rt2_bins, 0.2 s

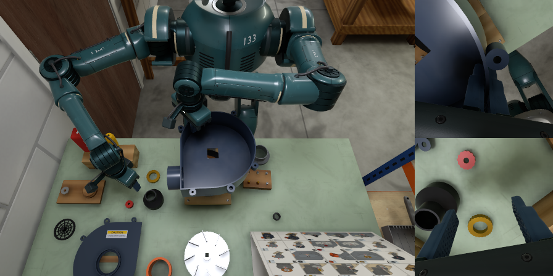R 449 -331 855, 0 0 -100, -49 -87 0, 68. L 337 -103 1038, -2 -1 -100, -74 -67 3, 3. Base. Camera 715 -49 1635, -50 -1 -87, -2 100 -1

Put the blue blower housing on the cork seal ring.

0 128 128 128 128 128 128 98 128 121 124 128 128 128 254 128 128 128
